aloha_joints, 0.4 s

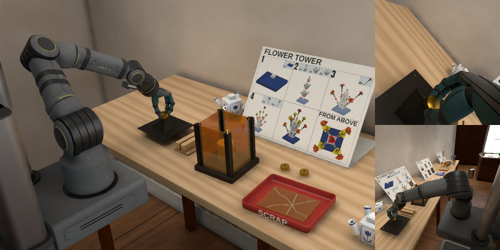R joints -90 51 -71 116 75 25 -26, 476 204 85, 0 -1 -100, 100 3 0, 21, tips 13 21 104, 20 55 105, 6 55 106. Torso joints 595. Base. Camera -400 -1030 793, 55 70 -45, 75 -66 -10
[-1.573, 0.890, -1.248, 2.022, 1.310, 0.436, -0.445, 0.26, 0.013, 0.021, 0.104, 0.020, 0.055, 0.105, 0.006, 0.055, 0.106, 0.595, 0.000, 0.000, 0.000]

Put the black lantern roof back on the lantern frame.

[-1.709, 0.788, -1.546, 2.050, 1.123, 0.607, -0.427, 0.08, 0.014, 0.041, 0.098, 0.018, 0.046, 0.102, 0.005, 0.045, 0.102, 0.595, 0.000, 0.000, 0.000]
